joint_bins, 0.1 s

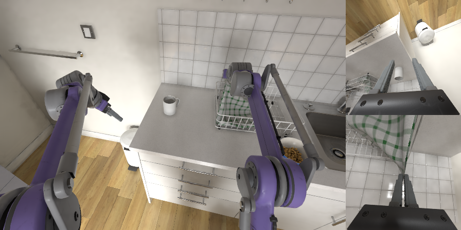R joints -6 45 80 -3 31 3, 848 -85 254, 82 7 -57, -9 100 0, 4. L joints 31 7 96 22 71 -55, 490 379 203, 40 -14 -91, 34 94 0, 50. Torso joints 332. Camera 37 18 707, 71 16 -69, 22 -98 0

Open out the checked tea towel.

129 121 127 128 124 128 19 128 128 128 128 128 128 160 128
